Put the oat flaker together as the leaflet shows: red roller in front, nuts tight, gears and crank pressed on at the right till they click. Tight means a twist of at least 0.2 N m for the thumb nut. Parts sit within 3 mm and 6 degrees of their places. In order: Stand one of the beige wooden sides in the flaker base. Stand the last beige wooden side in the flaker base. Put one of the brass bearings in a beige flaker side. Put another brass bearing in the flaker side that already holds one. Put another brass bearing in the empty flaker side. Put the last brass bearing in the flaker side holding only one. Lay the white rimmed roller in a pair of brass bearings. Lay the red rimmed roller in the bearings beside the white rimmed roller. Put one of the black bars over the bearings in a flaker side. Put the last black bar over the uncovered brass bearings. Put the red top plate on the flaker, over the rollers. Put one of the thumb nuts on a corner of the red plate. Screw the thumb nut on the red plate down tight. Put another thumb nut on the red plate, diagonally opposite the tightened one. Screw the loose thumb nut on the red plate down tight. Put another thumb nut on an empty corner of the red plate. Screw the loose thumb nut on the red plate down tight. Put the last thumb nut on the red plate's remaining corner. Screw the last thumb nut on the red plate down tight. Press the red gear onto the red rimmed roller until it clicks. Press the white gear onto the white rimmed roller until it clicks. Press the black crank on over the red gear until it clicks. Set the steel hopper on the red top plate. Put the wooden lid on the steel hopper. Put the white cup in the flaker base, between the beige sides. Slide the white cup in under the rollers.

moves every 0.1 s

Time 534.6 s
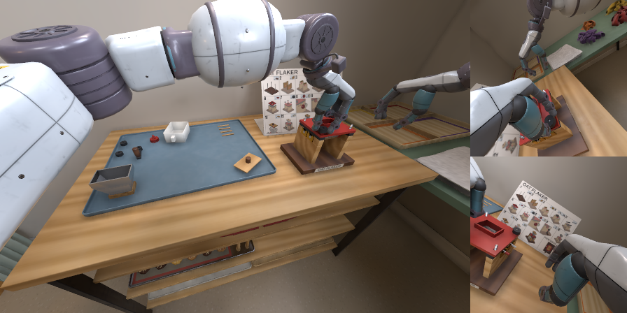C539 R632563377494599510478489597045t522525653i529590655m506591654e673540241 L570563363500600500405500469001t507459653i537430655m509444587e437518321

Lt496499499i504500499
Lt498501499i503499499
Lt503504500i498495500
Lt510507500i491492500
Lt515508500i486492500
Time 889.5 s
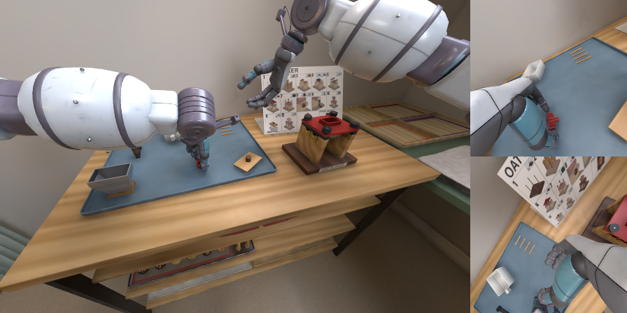C539 R511547391414550491546583531056t521520653i534596654m509596654e625530313 L468595358500600500554500416031t522477653i522407655m508446593e375526296

Lt499496500i500505500m500500501
Lt499497500i500505500m500500501
Lt500496500
Lt500496500i500505500
Lt500496500i500505500
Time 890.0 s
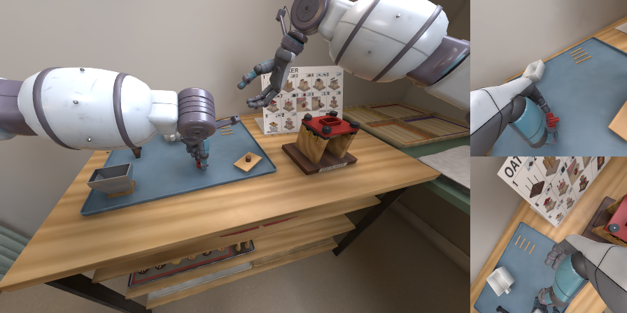C539 R511547391414550491546583531056t521520653i534596654m509596654e625530313 L468595358500600500554500416023t521473653i522413655m509446593e375526296

Lt500496500i501505500
Lt500496500i501505500
Lt500501500i501505500
Lt500498499i500503499
Lt501494499i501506498m500500497
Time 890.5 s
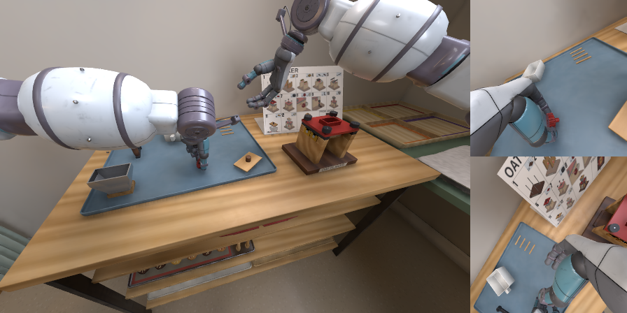C539 R511547391414550491546583531056t521520653i534596654m509596654e625530313 L468595358500600500554500416018t521470653i523418655m509446593e375526296

Lt501490498i501506498m500501496
Li501507498
Lm500500496
Li501508498m500500496
Lm500500496
